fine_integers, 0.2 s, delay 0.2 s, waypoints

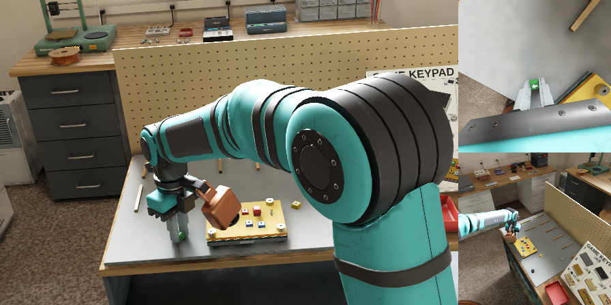R 778 80 762, 0 0 -100, 44 -90 0, 17. Base. Camera -30 287 1412, 81 -34 -49, -42 -91 -6
77771,7959,76160,-30556,-7173,14,1730,0,0,0

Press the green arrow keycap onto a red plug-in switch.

77824,7897,76580,-30393,-7838,33,1048,-43,-32,2
